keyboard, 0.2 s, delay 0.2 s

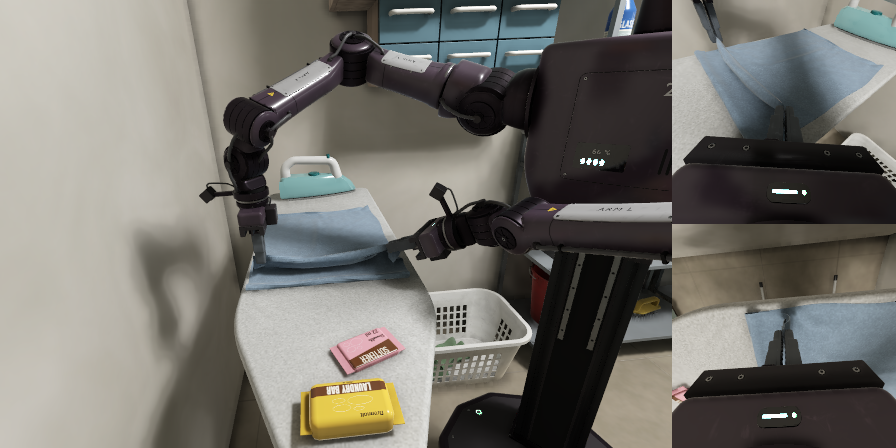R -176 342 644, 0 100 0, -9 0 100, 4. L 112 339 664, -74 44 51, 57 0 82, 3. Camera 1269, -2 39 92, 100 4 0

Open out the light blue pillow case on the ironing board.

R> f5 w1 z14 L> f5 w1 z12
